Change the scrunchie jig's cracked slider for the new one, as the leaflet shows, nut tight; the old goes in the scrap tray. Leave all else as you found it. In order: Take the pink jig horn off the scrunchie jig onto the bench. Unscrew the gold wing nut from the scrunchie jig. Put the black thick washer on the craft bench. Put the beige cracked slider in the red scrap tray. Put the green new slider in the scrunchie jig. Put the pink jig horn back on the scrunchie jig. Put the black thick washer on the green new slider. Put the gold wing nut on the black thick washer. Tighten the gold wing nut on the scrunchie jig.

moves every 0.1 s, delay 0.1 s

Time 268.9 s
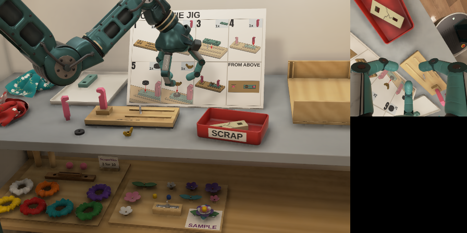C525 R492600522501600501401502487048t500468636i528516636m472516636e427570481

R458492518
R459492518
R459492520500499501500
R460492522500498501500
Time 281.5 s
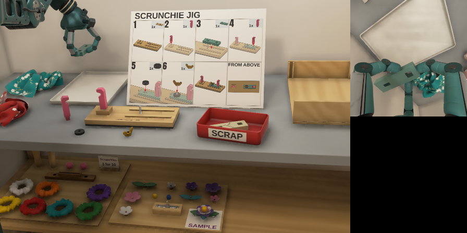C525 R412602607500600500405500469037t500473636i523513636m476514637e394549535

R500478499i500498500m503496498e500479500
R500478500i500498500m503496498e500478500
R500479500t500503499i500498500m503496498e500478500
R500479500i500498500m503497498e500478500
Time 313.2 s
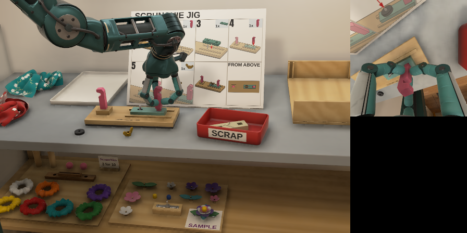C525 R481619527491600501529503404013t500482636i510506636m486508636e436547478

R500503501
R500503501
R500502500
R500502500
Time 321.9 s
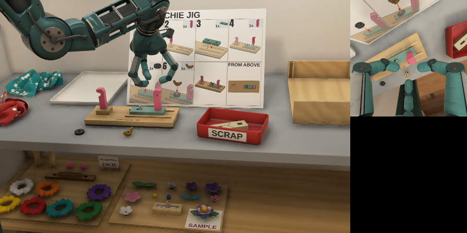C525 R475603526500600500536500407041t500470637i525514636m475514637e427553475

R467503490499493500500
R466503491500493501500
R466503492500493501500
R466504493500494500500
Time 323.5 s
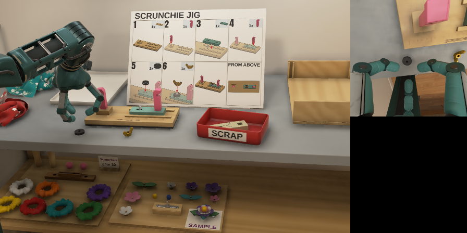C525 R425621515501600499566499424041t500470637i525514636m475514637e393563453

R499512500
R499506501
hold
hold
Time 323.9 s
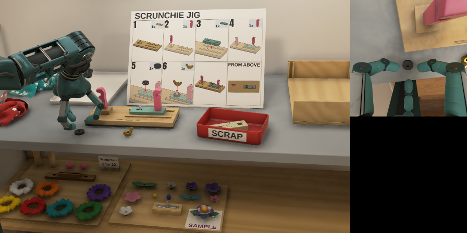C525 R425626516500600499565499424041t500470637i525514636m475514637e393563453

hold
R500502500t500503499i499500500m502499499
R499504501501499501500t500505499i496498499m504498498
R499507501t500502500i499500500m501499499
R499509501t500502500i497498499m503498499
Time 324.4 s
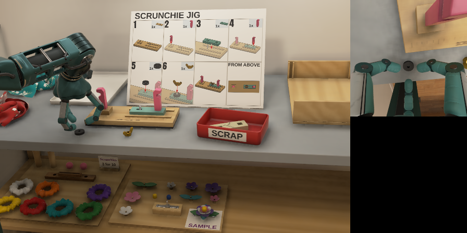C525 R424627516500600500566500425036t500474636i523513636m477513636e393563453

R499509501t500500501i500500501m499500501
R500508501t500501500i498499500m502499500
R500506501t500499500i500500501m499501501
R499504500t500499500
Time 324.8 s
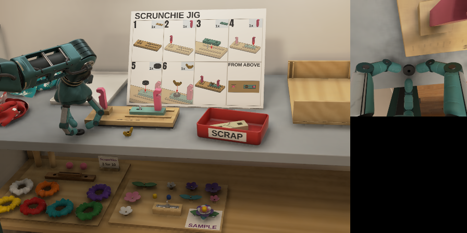C525 R424631516500600500566501425034t500474636i522513636m478512636e393563454

hold
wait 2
Rt500501500
R500501500
hold
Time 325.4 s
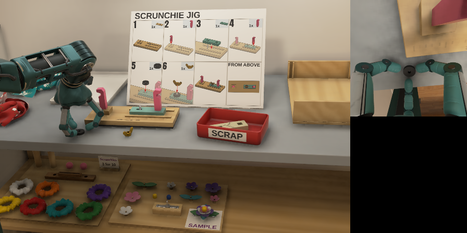C525 R424632516500600500566501425035t500473636i522513637m477513636e393563454

R500501500
R500501500
R500501500
R500501500
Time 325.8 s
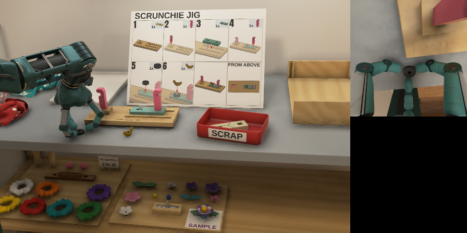C525 R424632516500600500566501425035t500474636i522513637m477513636e394563454

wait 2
Rt500503500i497499500m502499500
Rt500505500i496497500m504498500
hold
Rt500504500i496497500m504498500
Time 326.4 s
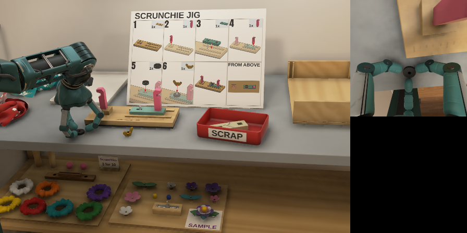C525 R424632516500600500566501425031t500476636i521512637m479512636e394563454

Rt500503500i496497500m504498500
Rt500503500i496497500m504498500
Rt500503500i495497500m504498500
Rt500500499i498499499m501499499
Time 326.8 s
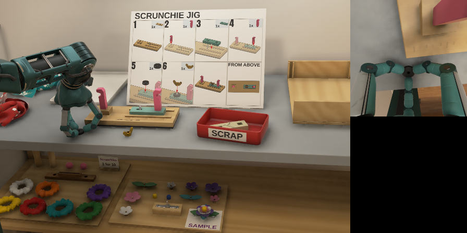C525 R424632516500600500566501425022t500481637i516509637m483510637e394563454

R500501500t500501498i496498497m504498497
R500502500t500502497i495497495m505497496
Rt500502498i496498496
Ri496498497m504498498
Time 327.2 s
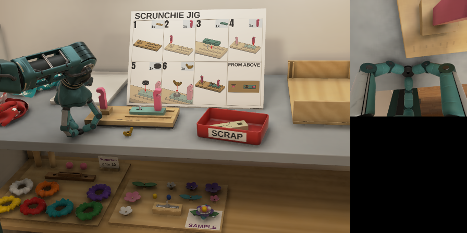C525 R424632516500600500566501425021t500480636i516509636m483510636e394563454

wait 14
Rt500501499i498499499m502498499
Rt500499500i499500500m501500500
Ri501501500m499500500
Rt500498500i502501500m498501500
Rt500497500i503502500m497502500
Rt500497500i503502500m497502500
Rt500497500i504502500
hold
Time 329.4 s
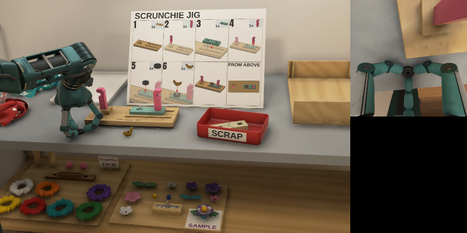C525 R424633516500600500566500425027t500477636i518510636m481511636e394563454

Rt500499501m499501501
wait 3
R500501500
R499502500i501500500
R499502500
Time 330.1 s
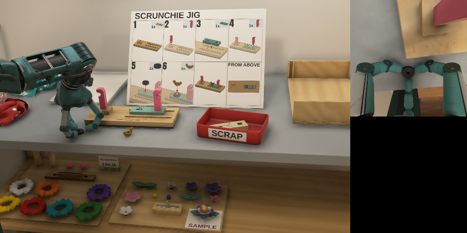C525 R424633516500600500566501425032t500475637i521512636m479512637e394563454

R500502500
R500502500
R500500500
hold
hold
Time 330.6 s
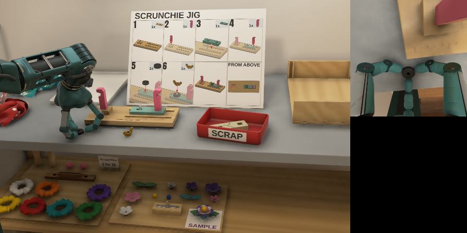C525 R424633516500600500566501425032t500475637i521512636m479512636e394563454

hold
hold
hold
Rm499500500
hold
R500501500
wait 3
R500501500
hold
hold
Rt500505500i496498500m504498500
hold
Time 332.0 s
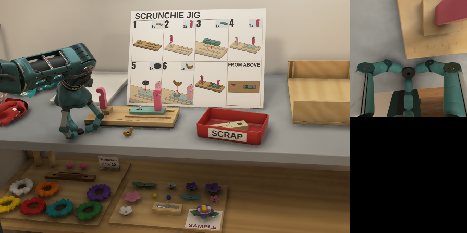C525 R424633516500600500566501425032t500475636i521512636m479512636e394563454

hold
Rt500503500i496498500m504498500
Rt500498500i499499500m500500501
Rt500500499i498499499m502499499
Rt500501498i496498497m504498497
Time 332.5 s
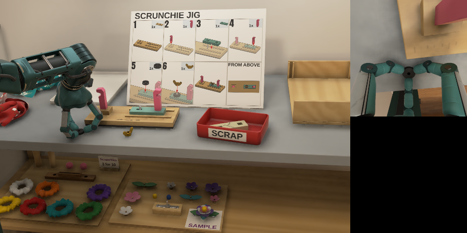C525 R424633516500600500566501425024t500479636i518510636m482510636e394563454

hold
R500501500t500503499i496498498
Rm504498499
hold
R500501500
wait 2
R500500500
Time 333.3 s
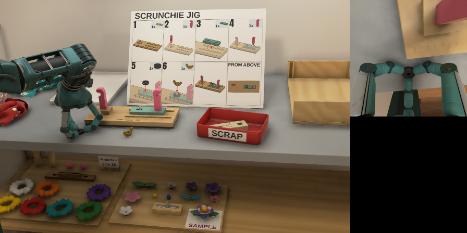C525 R424633516500600500566501425022t500480635i517510635m483510636e394563454

R500498500
R500496500
R500494501
R500492500
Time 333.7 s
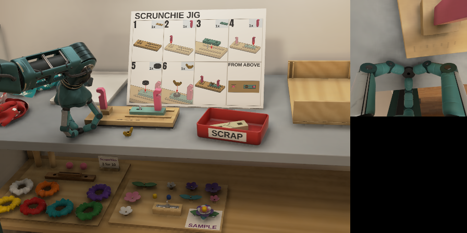C525 R424632516500600500566500425022t500480636i517510635m483510636e394563454

R500491500
R501491500
R501492500
R500495500
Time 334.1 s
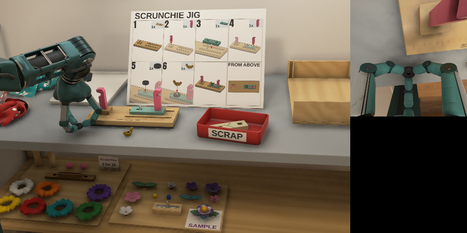C525 R424628516500600500566501425022t500480636i517510635m483510636e393563453

R500498500
hold
hold
R500495500
R500490500
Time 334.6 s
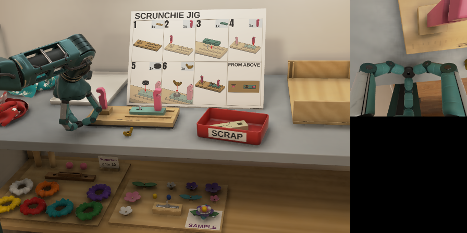C525 R424627516500600500566501425022t500480636i517510635m483510636e393563453

R502485499
R503481499
R505476499
R509474499i497499499m505498497
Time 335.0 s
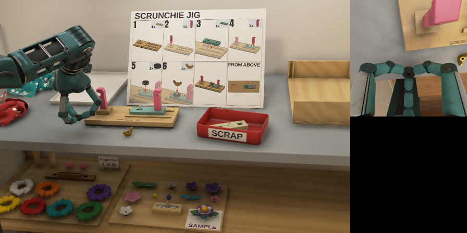C525 R425621516500600500566501425022t500480636i517510635m483510636e393563453

R516476501500498500500
R522480504499496500500
R526483505499496500500
R527486506500496500500
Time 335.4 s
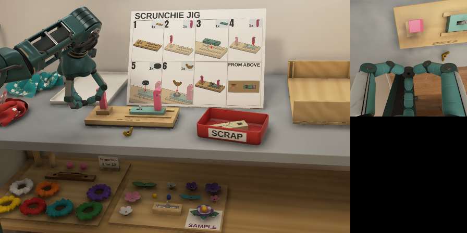C525 R431611516500600501568500427022t500480636i517510636m483510636e397563457

R528490508500495500500
R529494509499493500500
R531497511499492500500
R531498514500491500500
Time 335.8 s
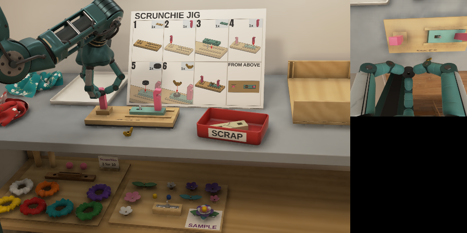C525 R444606520500600500574500433022t500480636i517510636m483510636e408561466

R530499514500491499500
R528500513500491499500
R527501511500491500500
R526502511500491500500
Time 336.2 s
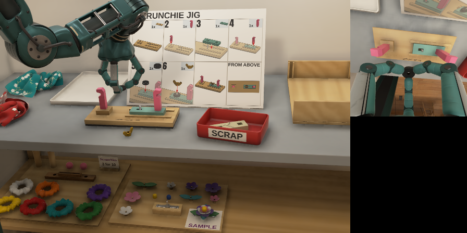C525 R457606525500600500583500444022t500480636i517510636m483510636e420555475

R520508509500490500500
R512514507500489499500
R506517505501488499500
R503518503501488500500
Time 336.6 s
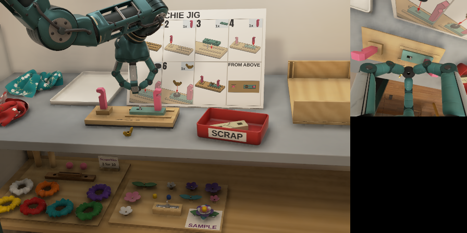C525 R465608529499600500589500455022t500480636i517510636m483510636e430549482

R501517501500489500500
R500515500500491500500
R501512500500494500500
R500509500500496499500i496499498m504499498
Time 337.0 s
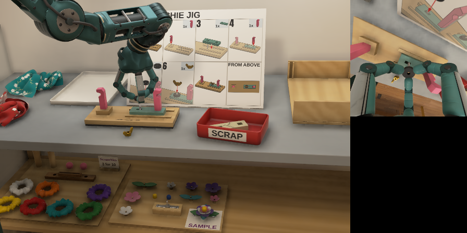C525 R467617530500600500596501473022t500480636i517510636m483510636e433546485

R500504500
R499502500500499500500i496499498m504499498
Ri496499498m504499497
Ri496499498m504499497
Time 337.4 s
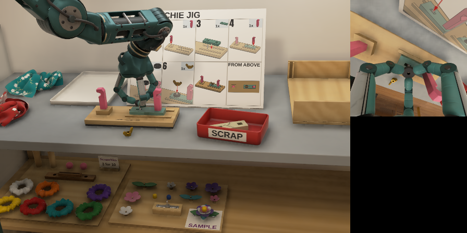C525 R467620530500600500597500477022t500480636i517510636m483510636e434545486

Ri496499498m504499498
R500501501i496499498m504499498
R500502501i496499498m504499498
R500502502i496499498m504499498
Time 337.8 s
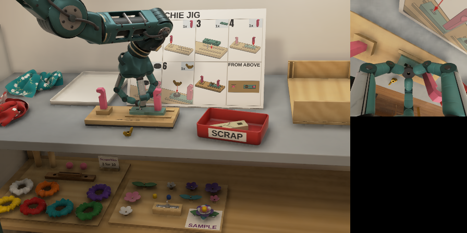C525 R467620530500600500597500477022t500480636i517510636m483510635e434544486

R499502502i496499498m504499498
Ri496499498m504499498
R500501500i496499498m504499498
Ri496499498m504499498
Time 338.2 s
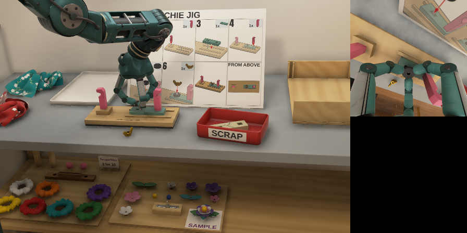C525 R466621531500600500597500477022t500480636i517510636m483510635e435544487

Ri496499498m504499498
Ri496499498m504499498
Ri496499498m504499498
R500500499i496499498m504499498
R500501499i496499498m504499498
R500502499i496499498m504499498
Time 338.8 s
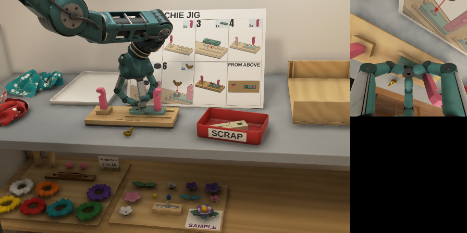C525 R467621531500600500597500477022t500480636i517510636m483510635e435544487

R500502500i496499498m504499498
R500502500i496499498m504499498
R500503500i496499498m504499498
R500503501i496499498m504499498
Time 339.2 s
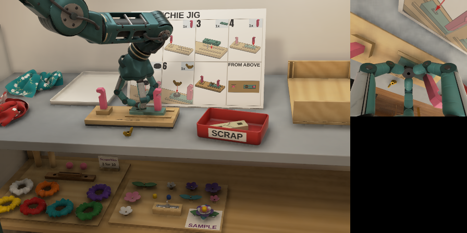C525 R467622531500600500597500477022t500480636i517510636m483510635e435544487

Ri496499498m504499498
Ri496499498m504499499
Ri496499498m504499499
Ri496499498m504499498
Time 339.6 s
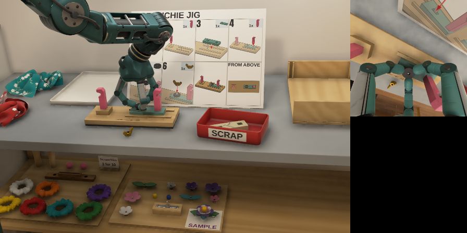C525 R467622531500600500597500477022t500480636i517510636m483510635e435543487

Ri496499498m505499498
R499502500i496499498m505499498
R499503499i496499498m505499498
R500503499i496499498m505499498
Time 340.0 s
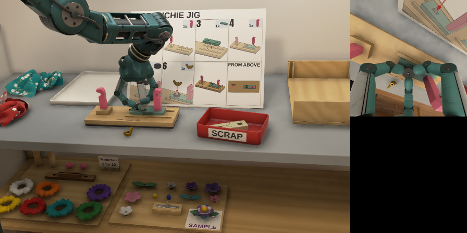C525 R466623531500600500597500477022t500480636i517510636m483510636e435543487

R500503499i496499498m504499498
R500502500i496499498m504499498
R500502500i496499498m505499498
Ri496499498m505499498
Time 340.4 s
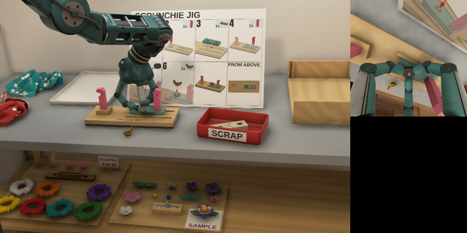C525 R466624531500600500597500477022t500480636i517510636m483510636e436543488

R500501500i496499498m505499498
Ri496499498m504499498
Ri496499498m505499498
R500500500i496499498m505499498
Ri496499498m504499498
Ri496499498m504499498
Ri496499498m505499498
Ri496499498m505499498
Ri496499498m505499498
Rt500501500i498499499m503500499
Rt500501500i499500500m501500500
Rt500499500i501500500m499500500
Rt500498500i502501500m499501500
Rt500497500i502501500m498501500
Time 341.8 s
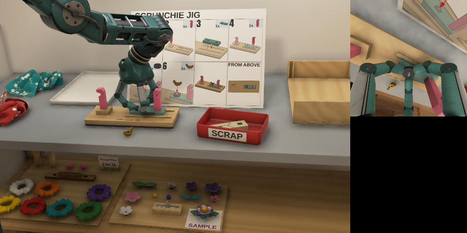C525 R466624531500600500597500477024t500480636i518510636m482510636e436543488

Rt500497500i503501500m497501500
Rt500492500i507504500m493504500
Rt500488502i509505500m491505500
Rt500488502
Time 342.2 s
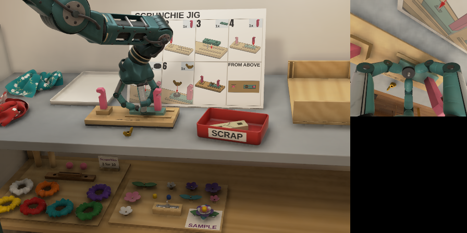C525 R466624531500600500597500477034t500474636i522513636m478513636e436543488

Rt500490502
Rt500493501
Rt500497500
Rt500503499
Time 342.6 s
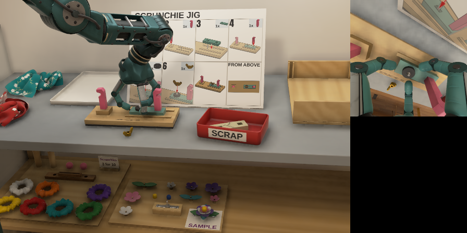C525 R466624531500600500597500477051t500463638i528516636m472516636e436543488

Rt500505499
hold
R500501500
R500502500
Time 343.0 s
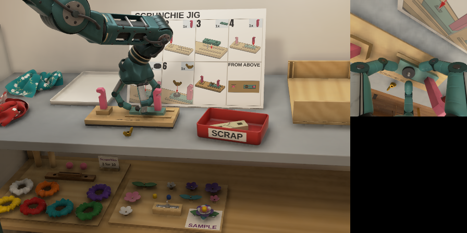C525 R466624531500600500597500477048t500467637i528516636m472516636e436543488

R501503500
R501504500
R500503500
hold
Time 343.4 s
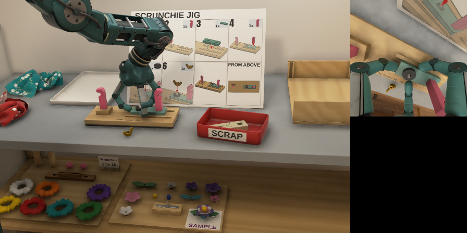C525 R467626530500600500597500477048t500467636i528516636m472516636e437542488

hold
hold
R500497500e501496500
R500492500e501491500
R500489500e500488500
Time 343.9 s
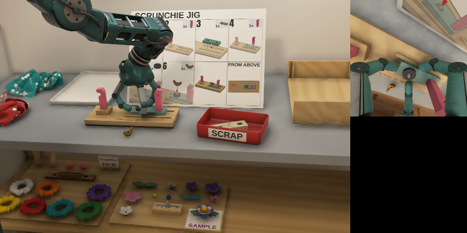C525 R467625531500600500597500477048t500467636i528516636m472516636e437541488

R500492500
hold
hold
hold
